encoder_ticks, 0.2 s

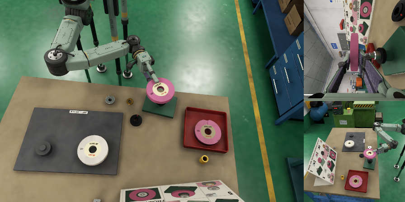R joints -3 95 -92 131 2 -95 5, 549 490 149, 78 63 0, 0 0 -100, 20. Torso joints 579. Camera 1104 543 951, -49 -5 -87, -22 97 7
2016,3127,1002,3543,2076,969,2100,20,579

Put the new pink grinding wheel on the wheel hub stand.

2001,3122,992,3538,2060,967,2104,0,579
